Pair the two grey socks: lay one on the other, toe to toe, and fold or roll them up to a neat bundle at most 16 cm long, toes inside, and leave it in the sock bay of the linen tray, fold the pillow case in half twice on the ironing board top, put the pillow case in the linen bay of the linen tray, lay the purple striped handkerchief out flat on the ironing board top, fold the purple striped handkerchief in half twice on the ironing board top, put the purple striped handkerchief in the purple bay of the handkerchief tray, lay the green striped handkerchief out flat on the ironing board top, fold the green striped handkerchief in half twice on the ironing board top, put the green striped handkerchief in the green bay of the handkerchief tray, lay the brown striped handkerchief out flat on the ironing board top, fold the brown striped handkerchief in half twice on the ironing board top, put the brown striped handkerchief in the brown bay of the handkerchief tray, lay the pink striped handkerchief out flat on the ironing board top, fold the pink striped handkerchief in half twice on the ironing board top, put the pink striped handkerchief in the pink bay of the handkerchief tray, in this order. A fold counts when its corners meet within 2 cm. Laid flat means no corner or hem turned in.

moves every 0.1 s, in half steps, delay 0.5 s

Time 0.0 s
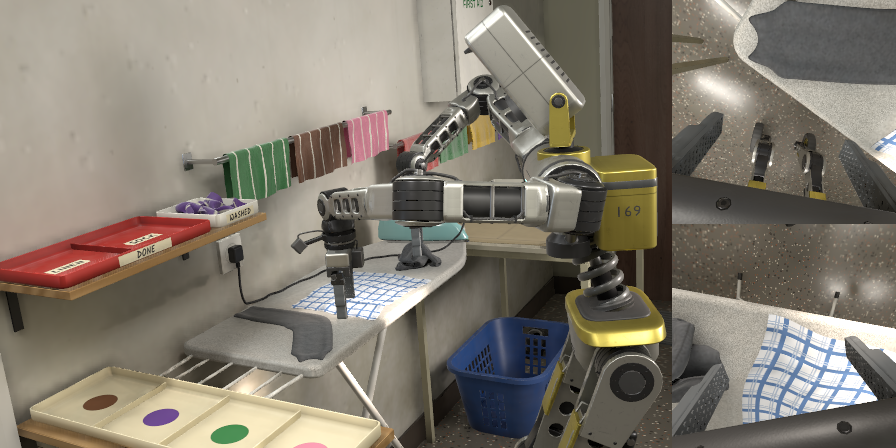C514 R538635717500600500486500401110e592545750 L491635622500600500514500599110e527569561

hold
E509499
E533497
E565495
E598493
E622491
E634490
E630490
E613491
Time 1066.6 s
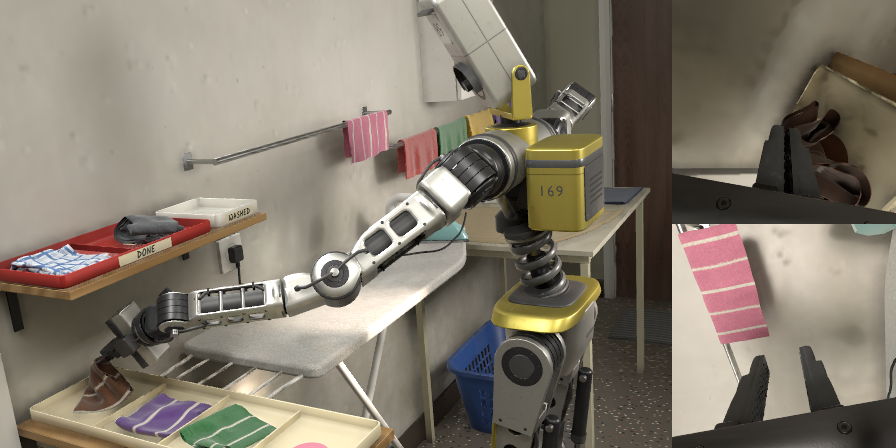C514 R554605774416492554493600505030e649556748 L376635589424548545551586495003e489602569

L514518501495502493500
L514516501495500493500
L512516503495500493500
L510514503496502496500
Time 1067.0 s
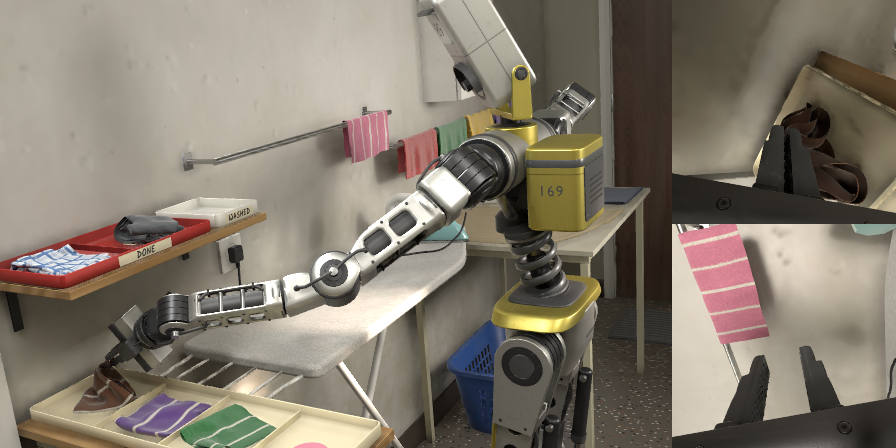C514 R554605774416492554493600505030e649556748 L377639590427552545554584491003e489602569

L508508501496502498500
L504504500498500498500
hold
hold
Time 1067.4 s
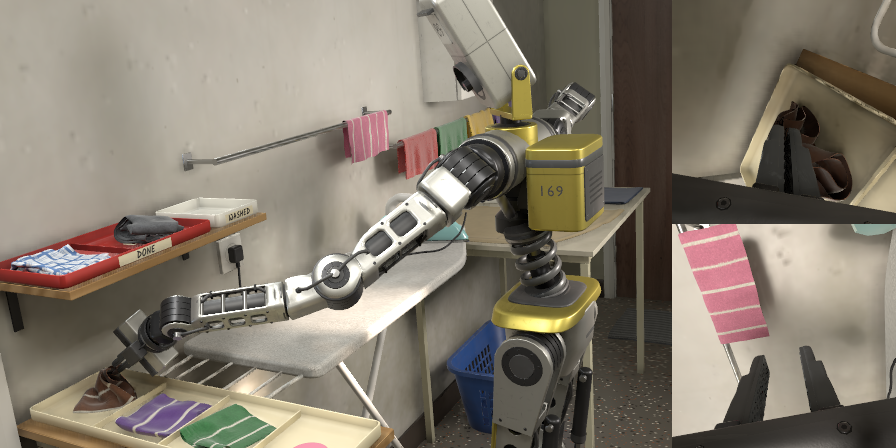C514 R554605774416492554493600505030e649556748 L380643591430557544558581487003e490604568

hold
L498492498502498502500
L494482495505496507500
L491474491509494509500
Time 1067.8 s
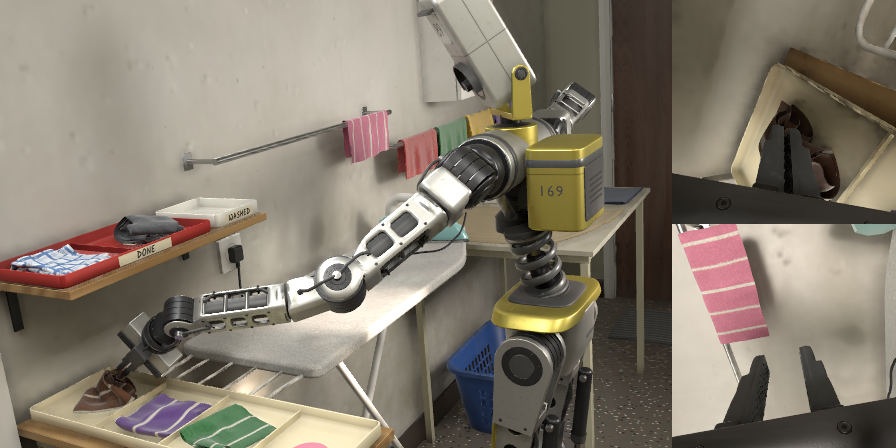C514 R554605774416492554493600505030e649556748 L382644591432559543559579485003e491604567

L491470489511494511500
L491468487511492513500
L489468487511492511500
L491472489513492509500
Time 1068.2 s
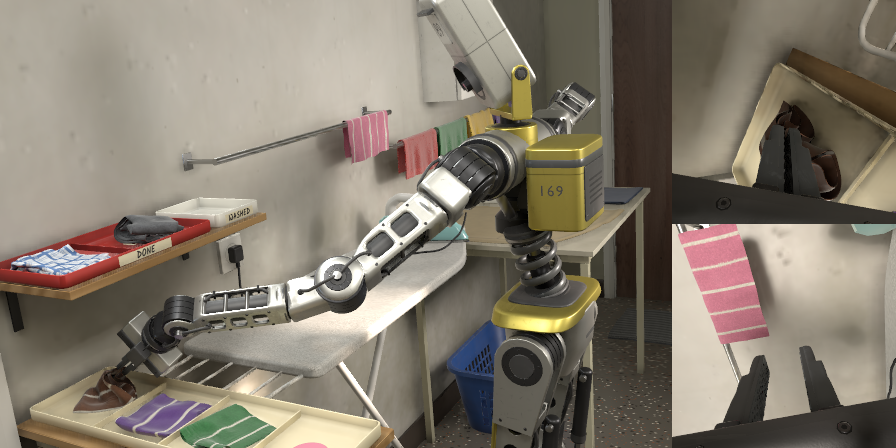C514 R554605774416492554493600505030e649556748 L381643590430557543558581488003e491605567

L493476489515492508500
L495480491515492506500
L495480491516492504500
L495480491516492502500
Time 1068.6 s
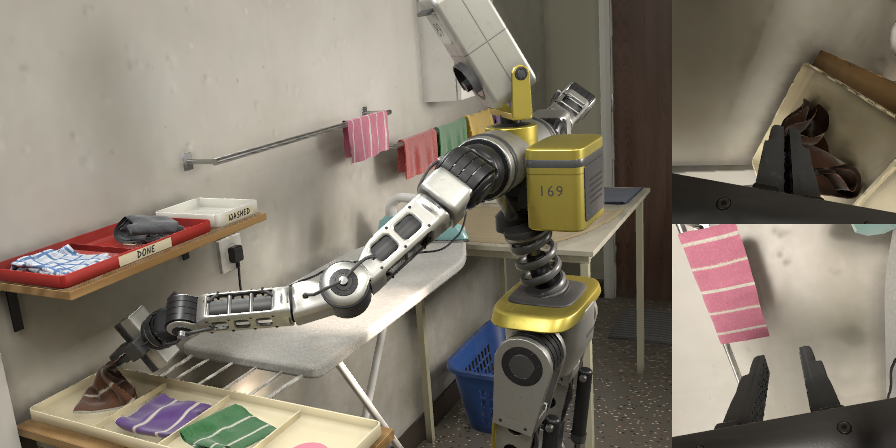C514 R554605774416492554493600505030e649556748 L379636588423547543551586497003e493606564

L495482491518492500500
L495484491518492500500
L495486493516492502500
L495486493516492502500
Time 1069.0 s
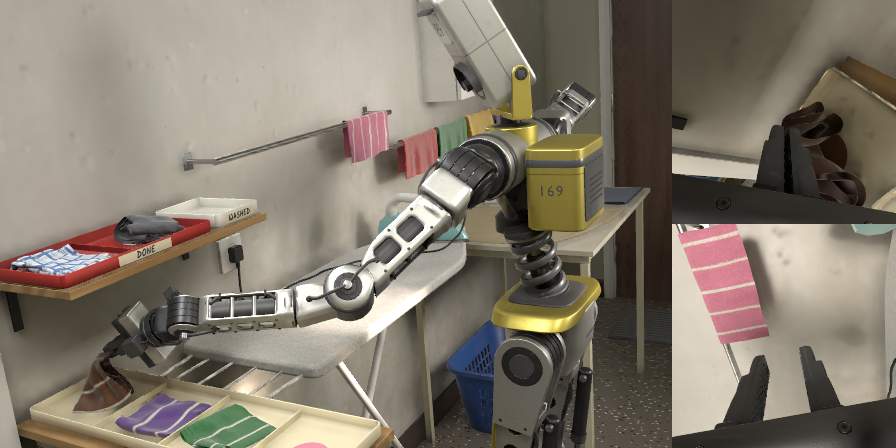C514 R554605774416492554493600505030e649556748 L378631586418538543547588511003e495607564

L497488494518494502500
L497488494518494500500
L499490494516492500500
L499490492516492502500
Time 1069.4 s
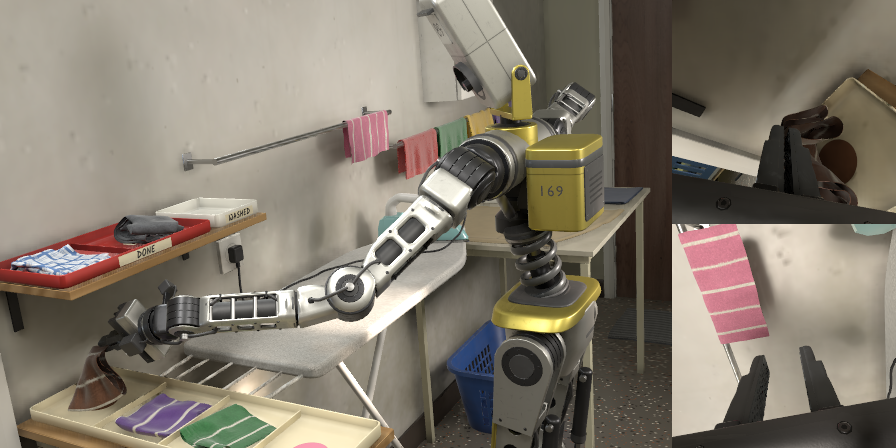C514 R554605774416492554493600505030e649556748 L376627584416532543545586525003e495608564

L499496492516492502500
L499498494514494501500
L498500498510496501500
hold
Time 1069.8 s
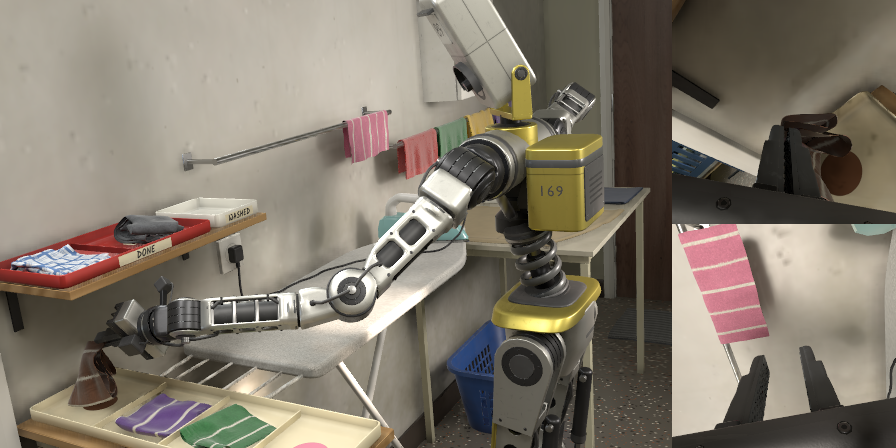C514 R554605774416492554493600505030e649556748 L376624582413526542543582539003e495609564

hold
hold
hold
hold
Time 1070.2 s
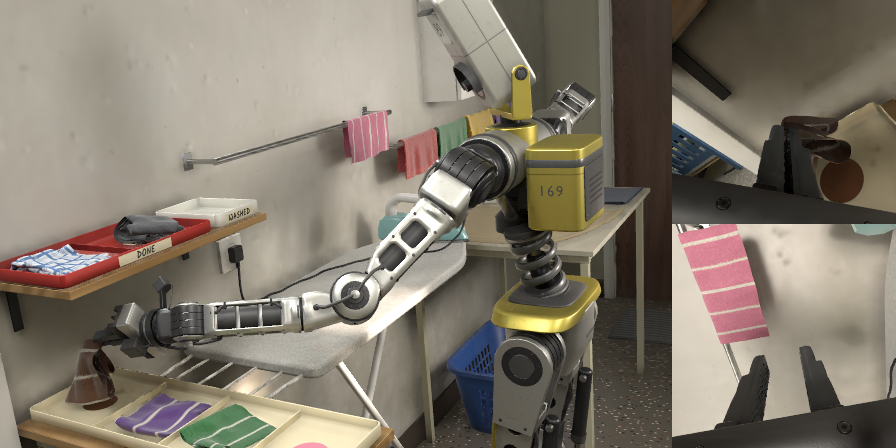C514 R554605774416492554493600505030e649556748 L375624581411521540540577549003e496611565

hold
hold
L494500499500498500500
L488500501500496500500
